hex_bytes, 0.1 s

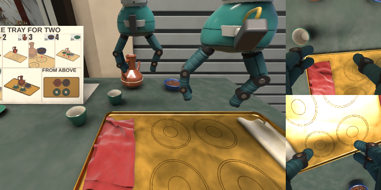R 137 118 205, 1 100 7, -93 -2 36, 69, tips 0 -43 146, 12 42 146, -12 42 147. L -13 102 349, 4 98 17, 99 -1 -13, 67, tips 0 43 146, 12 -41 147, -12 -41 147. Base. Head 0 30. Camera 260, 0 50 87, 100 0 0

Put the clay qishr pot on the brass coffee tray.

7637637F47F87BD7456178007DF80080082680080082480083679B7B27EE8AE85F6CB800800800800800800800800800800800800800800
